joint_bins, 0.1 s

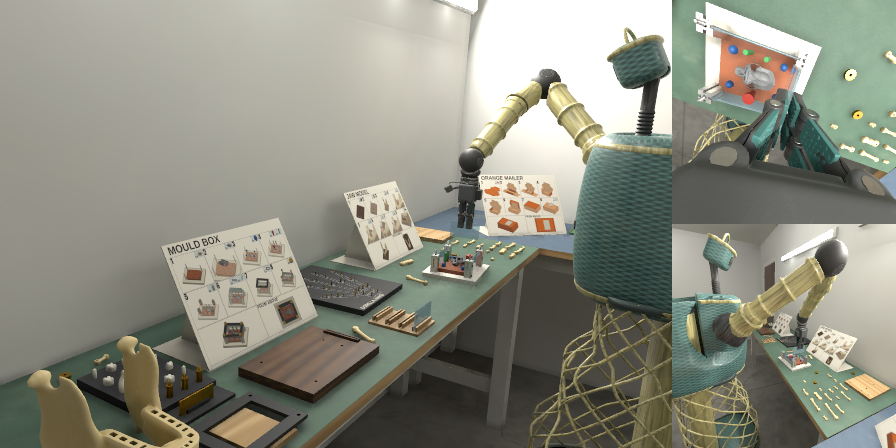R joints 141 37 32 129 -67 -52 67, 563 -185 1033, 0 0 -100, -5 -100 0, 3. Torso joints 683. Base. Camera 244 1921 1487, 36 -91 -22, -93 -37 4

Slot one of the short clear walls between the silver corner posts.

127 128 126 128 125 131 130 0 128 128 128 128
